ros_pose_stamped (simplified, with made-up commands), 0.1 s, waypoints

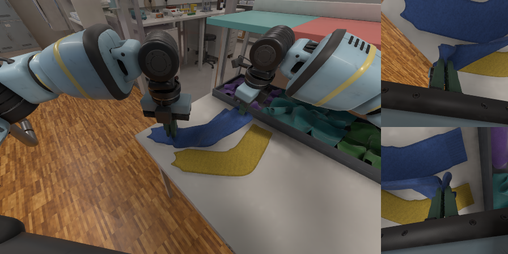R 618 -113 908, 20 0 -98, 77 -62 16, 4. L 481 107 908, 0 0 -100, 1 -100 0, 4. Base. Head 9 46. Camera 225 12 1205, 69 10 -72, 15 -99 0
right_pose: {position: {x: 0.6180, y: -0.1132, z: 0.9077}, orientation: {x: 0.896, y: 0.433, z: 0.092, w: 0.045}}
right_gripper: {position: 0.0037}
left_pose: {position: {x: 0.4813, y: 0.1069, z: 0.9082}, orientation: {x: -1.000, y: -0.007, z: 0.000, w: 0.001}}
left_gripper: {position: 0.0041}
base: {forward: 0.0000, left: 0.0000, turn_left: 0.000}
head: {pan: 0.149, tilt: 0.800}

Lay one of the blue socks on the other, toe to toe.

right_pose: {position: {x: 0.6232, y: -0.1078, z: 0.8937}, orientation: {x: 0.896, y: 0.432, z: 0.091, w: 0.043}}
right_gripper: {position: 0.0004}
left_pose: {position: {x: 0.4888, y: 0.1111, z: 0.8942}, orientation: {x: -1.000, y: -0.009, z: 0.000, w: -0.001}}
left_gripper: {position: 0.0024}
base: {forward: 0.0010, left: 0.0002, turn_left: -0.001}
head: {pan: 0.161, tilt: 0.795}
